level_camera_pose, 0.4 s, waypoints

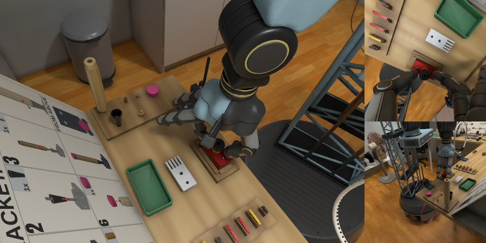R 111 507 292, 0 100 0, -84 0 55, 34, tips 0 -30 176, 30 125 157, 0 27 178, -30 124 157. Camera 578, 6 83 56, 100 -7 0
R528627323500600500416500555034t500500500i500500500m500500500r500500500

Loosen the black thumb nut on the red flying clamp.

R528627323500600501487499599034i500499500m500501500
